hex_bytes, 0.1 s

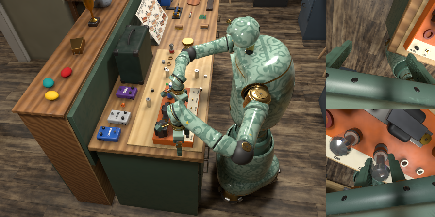R -4 1143 1072, 0 100 0, -54 0 84, 31. L -10 1036 751, 0 100 0, 5 0 100, 110. Base. Camera 2079, -6 73 68, 100 8 0

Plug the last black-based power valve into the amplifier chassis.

80580282A800800800D49800800800800800800000800800800
